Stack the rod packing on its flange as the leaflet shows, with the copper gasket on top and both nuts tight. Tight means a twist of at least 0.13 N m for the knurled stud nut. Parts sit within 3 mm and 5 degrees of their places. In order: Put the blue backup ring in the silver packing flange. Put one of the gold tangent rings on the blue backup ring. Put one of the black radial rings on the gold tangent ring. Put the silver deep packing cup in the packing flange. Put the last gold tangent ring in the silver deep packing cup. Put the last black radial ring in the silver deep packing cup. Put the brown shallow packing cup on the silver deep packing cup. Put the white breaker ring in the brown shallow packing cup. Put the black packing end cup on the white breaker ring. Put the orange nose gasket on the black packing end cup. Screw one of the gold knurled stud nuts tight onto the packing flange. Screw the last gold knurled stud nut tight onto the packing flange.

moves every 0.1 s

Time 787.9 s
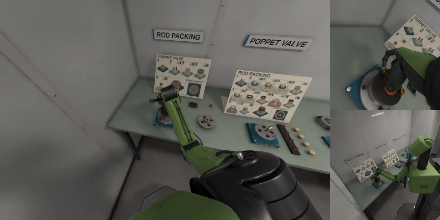C549 R496632373500600502485498599006t506532606i529561608m507545569r490542562e532627297 E474549

Rt503508499i497491498
Rt507511497i494489496
Rt508509497
Rt508508497
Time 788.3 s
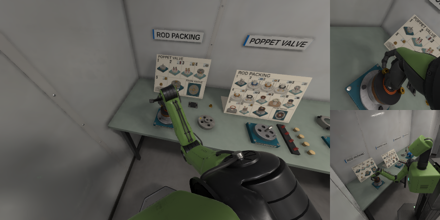C549 R496631373500600503485497599001t508535607i527556608m507545569r490542562e532627297 E474549

Ri495494496
Rt508508496
Rt508508495i495493495
Rt508509495i496493495
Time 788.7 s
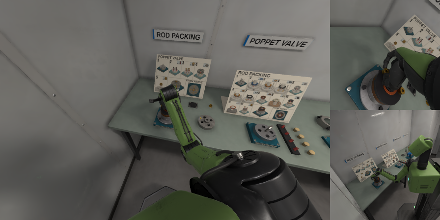C549 R496631373500600503485497599004t513533608i523559609m507545569r490542562e532627297 E474549

Rt508509495
Rt507509495i498491495
hold
Rt501500499i498500499
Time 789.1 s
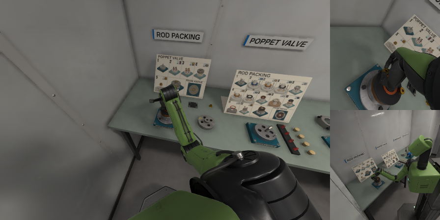C549 R496632373500600503485497599005t519532607i519560609m507545569r490542562e532627297 E474549

Rt501499499i499503499
Rt501498499i499505499
Rt499498499i502503500
Rt494499500i506501500
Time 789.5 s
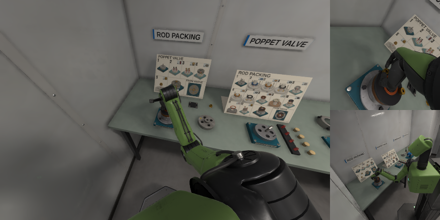C549 R496632373500600502485498599010t518530606i519564608m507545569r490542562e532627297 E474549

Rt489501500i510498500
Rt488503500i509496500
Rt493504500i505495500
Rt500507499i499493499
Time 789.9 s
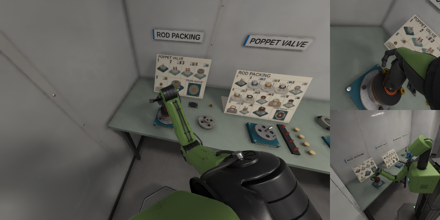C549 R496632373500600502485498599005t506532606i529561608m507545569r490542562e532627297 E474549

Rt506510498i495490497
Rt507511497i494490496
Rt508508497i496493497
hold
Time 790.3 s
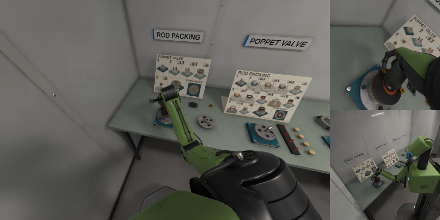C549 R496631373500600503485497599001t509535607i527557608m507545569r490542562e532627297 E474549

Rt509507496i496493496
Ri495494495
Rt509508495i495494495
Rt508509495i495493495
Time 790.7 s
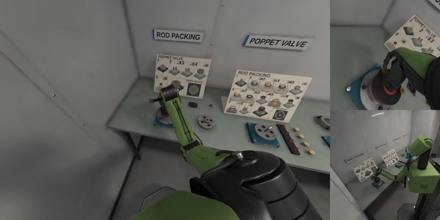C549 R496631373500600503485497599004t513533608i524559609m507545569r490542562e532627297 E474549

Rt507509494i496492495
Rt506510494
hold
Rt501499499i499501499
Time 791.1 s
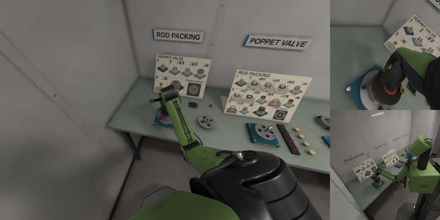C549 R496632373500600503485497599005t519532607i518560608m507545569r490542562e532627297 E474549

Rt501498499i500504499
Rt500497500
Rt496499499i504503500
Rt490500500i508499501
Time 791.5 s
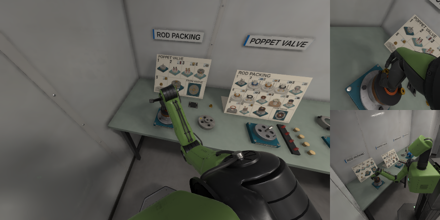C549 R496632373500600502485498599010t518530606i519564608m507545569r490542562e532627297 E474549

Rt488502500i511497500
Rt491503500i508495500
Rt498506500i502494499
Rt504509498i496491497
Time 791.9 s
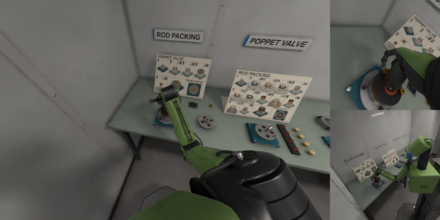C549 R496632373500600502485498599004t507533606i529560608m507545569r490542562e532627297 E474549

Rt507511497i494490496
Rt508508497i495493497
hold
Rt508508496
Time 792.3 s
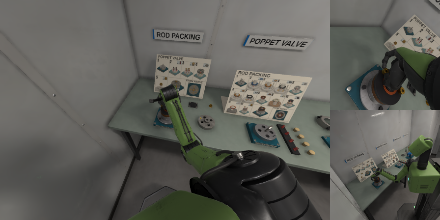C549 R496631373500600503485497599002t510534607i526557608m507545569r490542562e532627297 E474549

Rt507508496i495493496
Rt508509495
Rt508509495i496493495
Rt507509494i497492495
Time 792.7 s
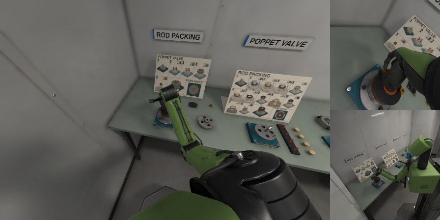C549 R496631373500600503485497599004t515533608i522560609m507545569r490542562e532627297 E474549

Rt506510494
Rt505510495
Rt501499499i498500499
Rt501498499i498504500
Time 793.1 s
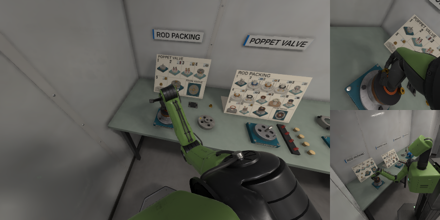C549 R496632373500600503485497599006t519532607i518561608m507545569r490542562e532627297 E474549

Rt501498499i499505500
Rt498499499i502503500
Rt493500500i507500500
Rt488501500i510497499
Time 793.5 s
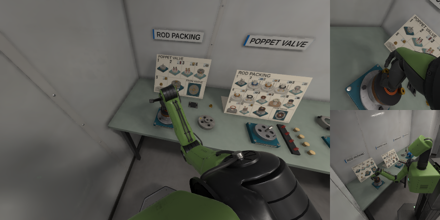C549 R496632373500600502485498599009t515530606i523564608m507545569r490542562e532627297 E474549

Rt488502501i509496500
Rt494504500i504495500
Rt502508498i499492498
Rt507511497i495490496
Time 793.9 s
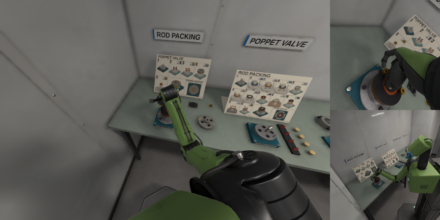C549 R496632373500600502485498599003t507534606i528558608m507545569r490542562e532627297 E474549

R500500500t509509497i495492496
Ri495494497
hold
Rt507508496
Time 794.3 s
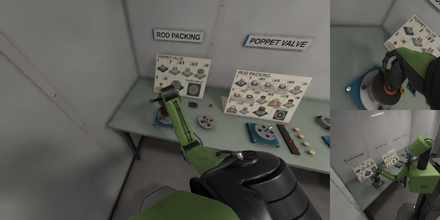C549 R496631373500600503485497599003t510534607i525558608m507545569r490542562e532627297 E474549

Rt508508495i496493495
Rt508509495
Rt508509495i496493495
Rt507509495i496492495
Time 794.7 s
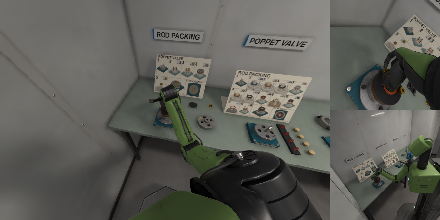C549 R496631373500600503485497599005t516533607i521560609m507545569r490542562e532627297 E474549

hold
Rt502500499i498500499
Rt501499499i500502500
Rt501497499i499504500
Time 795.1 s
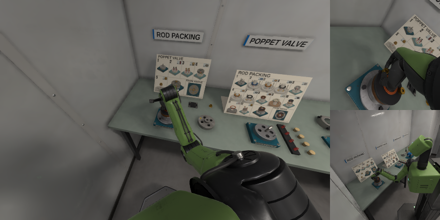C549 R496632373500600502485498599006t519532607i518561608m507545569r490542562e532627297 E474549

Rt500498499i501504500
Rt495499500i505502500
Rt490501500i510498500
Rt488502500i510496499
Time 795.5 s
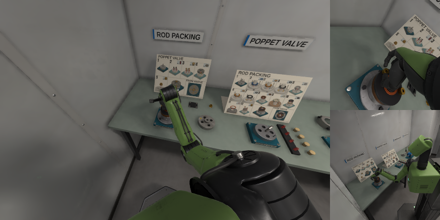C549 R496632373500600502485498599009t512530606i526564608m507545569r490542562e532627297 E474549

Rt492503500i506495500
Rt498506499i500493498
Rt505510498i496491497
Rt507511497i494490496
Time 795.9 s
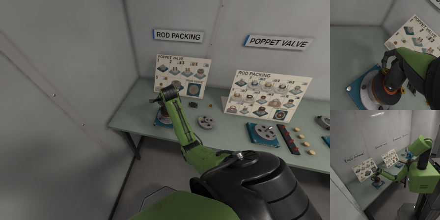C549 R496632373500600502485498599001t508535606i527556607m507545569r490542562e532627297 E474549

Rt508508498
Ri495494497
Rt508508496
Rt508508495
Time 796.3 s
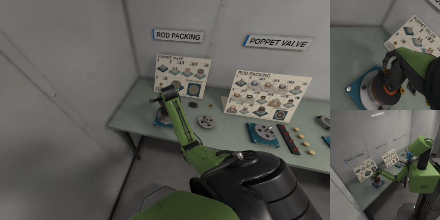C549 R496631373500600503485497599003t511533608i525558608m507545569r490542562e532627297 E474549

Rt508509495i496493495
Rt508509494i496493495
Rt508509494i496492495
Ri497491495
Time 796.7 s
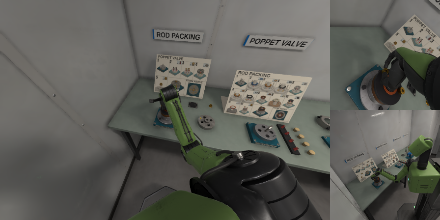C549 R496631373500600503485497599005t517533607i520560609m507545569r490542562e532627297 E474549

Rt505510495
Rt501499499i499501499
Rt500498499i499504500
Rt500498499i500505500
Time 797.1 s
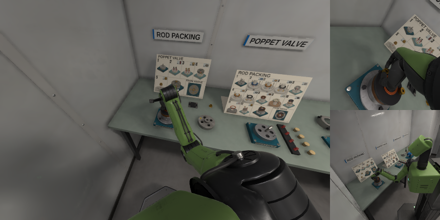C549 R496632373500600502485498599008t519531606i518563608m507545569r490542562e532627297 E474549

Rt496499500i503503500
Rt492500500i508500500
Rt488502500i510497500
Rt489502500i508496500
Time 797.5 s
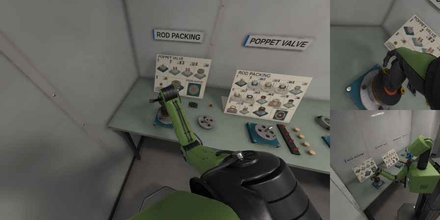C549 R496632373500600502485498599008t509531606i527563608m507545569r490542562e532627297 E474549

Rt496505500i503494499
Rt503508499i498491498
Rt507511497i494489496
Rt508509497
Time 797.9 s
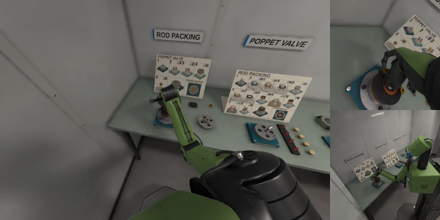C549 R496632373500600503485498599001t508535607i527556608m507545569r490542562e532627297 E474549

Rt508508497
hold
Rt508508496i495494496
Rt508508495
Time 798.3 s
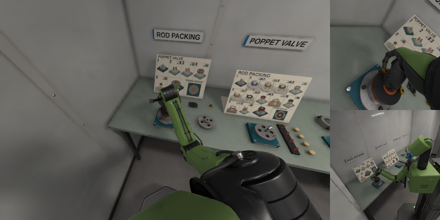C549 R496631373500600503485497599003t511533608i525558609m507545569r490542562e532627297 E474549

Rt509508494i495493495
Ri496492495
Rt507509494
Ri499491495
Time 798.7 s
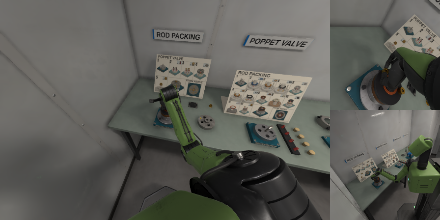C549 R496632373500600503485497599005t518533607i519560609m507545569r490542562e532627297 E474549

Rt501500499i499500499
Rt501499499i499503499
Rt501497499i499505499
Rt498498499i501503500
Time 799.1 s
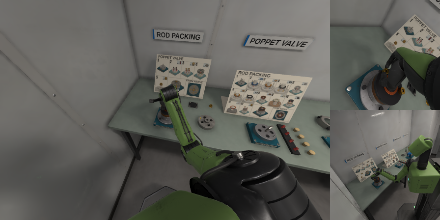C549 R496632373500600502485498599009t519530606i518564608m507545569r490542562e533627297 E474549

Rt494499500i506501500
Rt489501500i510498500
Rt488503500i510496500
R500501500t493504500i505495500
